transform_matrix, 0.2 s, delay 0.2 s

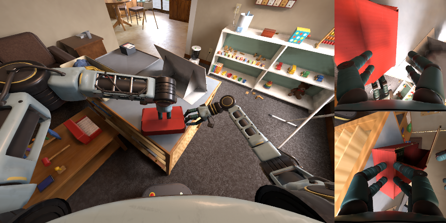R 461 -131 888, -2 82 -57, -2 57 82, 12, tips 19 -15 131, 19 14 131, -19 14 131, -19 -14 131. L 472 -6 998, 47 1 -88, 88 2 47, 74, tips 18 45 131, 19 -45 131, -19 -45 131, -19 45 131. Base. Head -3 53. Camera 127 -5 1415, 60 -3 -80, -5 -100 0
right matrix: -1.000 -0.016 -0.015 0.461 -0.022 0.569 0.822 -0.131 -0.004 0.822 -0.569 0.888; gripper: 0.012; thumb: 0.019 -0.015 0.131; index: 0.019 0.014 0.131; middle: -0.019 0.014 0.131; ring: -0.019 -0.014 0.131
left matrix: -0.022 0.882 0.470 0.472 1.000 0.018 0.014 -0.006 0.004 0.470 -0.883 0.998; gripper: 0.074; thumb: 0.018 0.045 0.131; index: 0.019 -0.045 0.131; middle: -0.019 -0.045 0.131; ring: -0.019 0.045 0.131
base: 0.000 0.000 0.000
head: -0.051 0.919

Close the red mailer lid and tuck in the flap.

right matrix: -1.000 -0.015 -0.015 0.461 -0.021 0.573 0.819 -0.130 -0.004 0.819 -0.573 0.886; gripper: 0.009; index: 0.019 0.010 0.129; middle: -0.019 0.011 0.131
left matrix: -0.022 0.899 0.438 0.458 1.000 0.020 0.009 -0.007 -0.001 0.438 -0.899 0.999; middle: -0.019 -0.046 0.131
